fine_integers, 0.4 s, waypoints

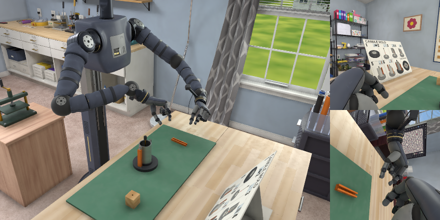R 513 -172 156, 56 -21 -80, 52 84 14, 21, tips 15 21 124, 15 72 126, 6 43 74, -10 40 66, -22 39 60. L 623 -69 129, -9 -80 -59, -77 43 -46, 14, tips 15 -26 124, 15 -67 126, 6 -44 74, -10 -40 66, -21 -39 60. Base. Camera 1048 -1184 814, -41 78 -47, 88 48 3
51289,-17219,15599,7434,23883,-508,2132,1486,2139,12435,1500,7225,12564,591,4316,7398,-974,4027,6567,-2171,3930,5963,62343,-6948,12905,10021,-22425,10659,1401,1491,-2634,12445,1538,-6702,12554,625,-4368,7448,-984,-4009,6583,-2150,-3894,5956,0,0,0

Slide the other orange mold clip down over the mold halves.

51637,-10392,6365,1921,22271,-141,2081,1473,2135,12434,1536,7248,12555,629,4326,7369,-978,4078,6515,-2156,3932,5969,62340,-6942,12901,10018,-22421,10663,1437,1483,-2591,12464,1494,-6712,12573,610,-4361,7474,-986,-4012,6591,-2099,-3890,5875,20,-2,1
